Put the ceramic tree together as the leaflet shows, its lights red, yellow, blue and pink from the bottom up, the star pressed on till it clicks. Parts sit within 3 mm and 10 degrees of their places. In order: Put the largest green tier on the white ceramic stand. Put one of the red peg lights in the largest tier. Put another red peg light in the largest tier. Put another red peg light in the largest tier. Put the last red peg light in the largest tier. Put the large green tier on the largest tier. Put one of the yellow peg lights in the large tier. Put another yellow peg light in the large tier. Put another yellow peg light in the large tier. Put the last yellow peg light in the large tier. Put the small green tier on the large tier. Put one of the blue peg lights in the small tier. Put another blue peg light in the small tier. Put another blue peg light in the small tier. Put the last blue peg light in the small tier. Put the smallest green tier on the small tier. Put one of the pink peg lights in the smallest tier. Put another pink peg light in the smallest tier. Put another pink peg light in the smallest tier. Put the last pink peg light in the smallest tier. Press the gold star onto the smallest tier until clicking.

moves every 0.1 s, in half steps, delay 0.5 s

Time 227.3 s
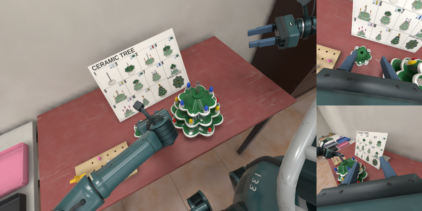C555 R559603385406525522522500597056e666617329 L457645333464569562586499551065e430595244

L496534507e496518511
L497522505e496518507
hold
L499502502
hold
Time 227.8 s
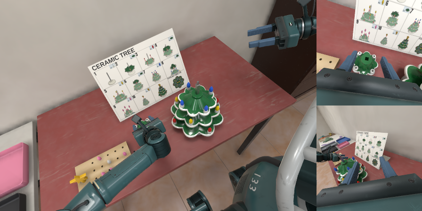C555 R559603385406525522522500597056e666618329 L449658336459559570586500550065e427603244

hold
L499504502
L497510505
L496516507
L495520509502502501500
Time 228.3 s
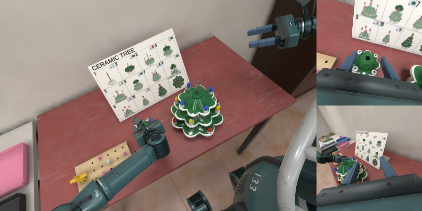C555 R559603385406525522522500597056e666617329 L449663337459559570586500551065e426607246

L492522509
L491522511
L494518510
L496512507
L499506502
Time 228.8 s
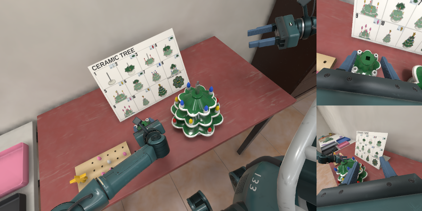C555 R559603385406525522522500597056e666617329 L448665338459559569586500551065e426608247

hold
L500500500
hold
L500500500501500498460
L500500500501500498460
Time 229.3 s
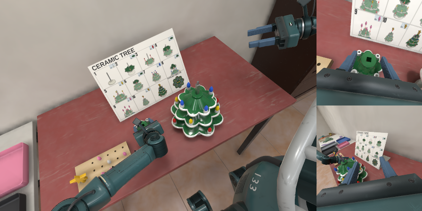C555 R559603385406525522522500597056e666617329 L446670341460559570587500550065e426610249

L500500500500500500460
L500500500500500500460
L500500500500500500460
L500500500500500500490
L500500500500500500490
L500500500500500500490
hold
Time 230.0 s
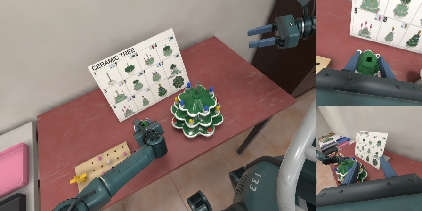C555 R559603385406525522522500597056e666617329 L446670341460559571587499550046e426611249

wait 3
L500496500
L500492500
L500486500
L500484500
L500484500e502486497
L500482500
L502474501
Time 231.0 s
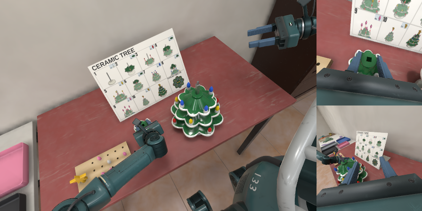C555 R559603385406525522522500597056e666617329 L446670341460559570587499550041e426611249

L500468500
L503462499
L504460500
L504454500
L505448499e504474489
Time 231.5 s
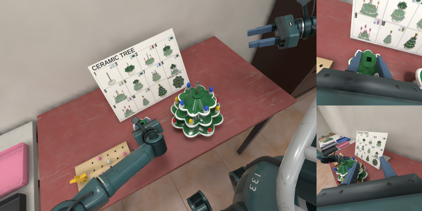C555 R559603385406525522522500597056e666617329 L446666341460559570587499550041e426608248

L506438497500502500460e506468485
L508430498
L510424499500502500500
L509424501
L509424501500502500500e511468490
